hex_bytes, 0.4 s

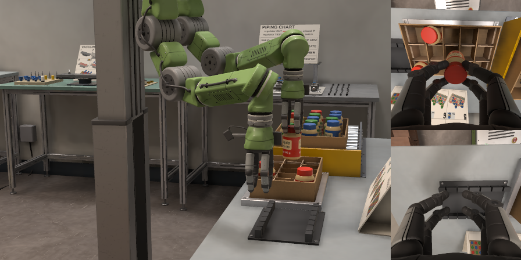R 153 412 1434, 0 100 -1, 26 1 97, 24, tips 19 -20 146, 18 20 146, -18 20 146, -18 -20 147. L 292 341 1804, 0 100 1, 27 -1 96, 23, tips 19 18 146, 18 -21 146, -18 -19 146, -18 18 146. Base. Camera 474, 0 19 98, 100 1 0

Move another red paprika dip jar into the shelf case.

800800800800800800CED80080080080080080080080080080080080085C7578D3800800800EFC80080080080D80080680D80280380D805811800800800
